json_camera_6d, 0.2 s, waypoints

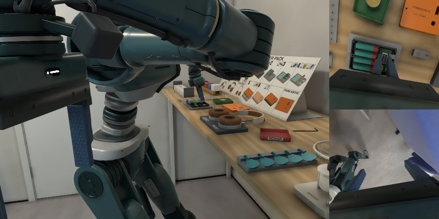R -113 71 252, 4 97 24, -28 25 -93, 110. L 203 -67 1432, 29 92 28, 17 24 -96, 13. Base. Camera 1200, -4 -97 -24
{"right": {"position": [-0.113, 0.071, 0.252], "rotation": [0.960, 0.026, -0.279, -0.276, 0.247, -0.929], "gripper": 0.110}, "left": {"position": [0.203, -0.067, 1.432], "rotation": [0.942, -0.324, 0.087, 0.170, 0.237, -0.956], "gripper": 0.013}, "base": [0.000, 0.000, 0.000]}

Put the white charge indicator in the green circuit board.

{"right": {"position": [-0.113, 0.070, 0.251], "rotation": [0.960, 0.026, -0.278, -0.276, 0.247, -0.929], "gripper": 0.110}, "left": {"position": [0.203, -0.065, 1.433], "rotation": [0.942, -0.324, 0.088, 0.171, 0.238, -0.956], "gripper": 0.000}, "base": [0.000, 0.000, 0.000]}
